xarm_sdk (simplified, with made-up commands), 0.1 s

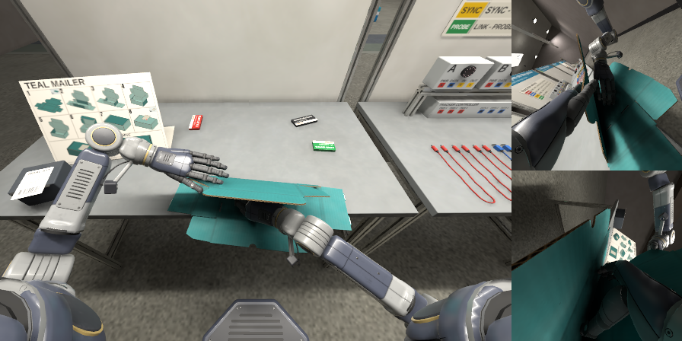R 437 -5 873, 83 4 -55, -1 100 5, 96, tips 13 -10 122, 21 106 123, 4 107 125, -13 107 122, -28 104 102. L 456 175 957, 24 -34 -91, 24 93 -28, 30, tips 57 -104 74, 27 -145 95, 4 -153 102, -18 -144 97, -40 -122 87. Base. Head 0 49. Camera 109 0 1400, 66 0 -75, 0 -100 0
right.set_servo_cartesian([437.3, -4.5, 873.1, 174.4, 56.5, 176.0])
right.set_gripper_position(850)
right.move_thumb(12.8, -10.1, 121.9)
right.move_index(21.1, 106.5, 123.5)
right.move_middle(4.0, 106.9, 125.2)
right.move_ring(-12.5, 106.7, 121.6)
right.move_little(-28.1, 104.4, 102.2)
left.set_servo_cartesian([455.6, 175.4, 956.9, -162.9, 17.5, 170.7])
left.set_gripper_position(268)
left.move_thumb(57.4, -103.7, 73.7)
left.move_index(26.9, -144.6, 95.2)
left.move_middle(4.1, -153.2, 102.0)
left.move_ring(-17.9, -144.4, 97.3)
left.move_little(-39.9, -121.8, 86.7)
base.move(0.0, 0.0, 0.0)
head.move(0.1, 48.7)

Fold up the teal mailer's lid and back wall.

right.set_servo_cartesian([438.6, -5.1, 867.4, 175.2, 55.9, 176.5])
right.set_gripper_position(762)
right.move_thumb(19.6, -8.2, 123.3)
right.move_index(23.0, 97.1, 126.8)
right.move_middle(3.7, 106.2, 125.5)
right.move_ring(-12.6, 106.7, 121.6)
left.set_servo_cartesian([456.7, 175.6, 955.4, -163.3, 17.5, 170.6])
left.set_gripper_position(253)
left.move_thumb(56.0, -103.8, 74.9)
left.move_index(28.0, -141.8, 98.6)
left.move_middle(4.1, -153.1, 102.1)
left.move_little(-40.5, -124.1, 83.4)
base.move(0.2, -0.1, 0.0)
head.move(0.0, 48.7)
